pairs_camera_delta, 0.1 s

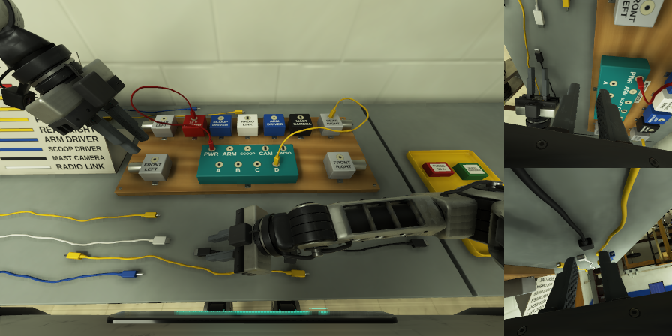R -78 166 391, -82 35 45, 2 80 -60, 26. L -213 -49 345, 40 60 69, 16 -79 59, 22. Base. Head 0 53. Camera 449, 0 -60 -80

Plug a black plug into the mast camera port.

R: position x=-16 y=+10 z=+13 rotation rx=+0.1 ry=-0.2 rz=-0.3 | L: position x=+0 y=+0 z=+0 | base forward=+0 left=+0 turn_left=+0.0 | head pan=+0.0 tilt=-0.1
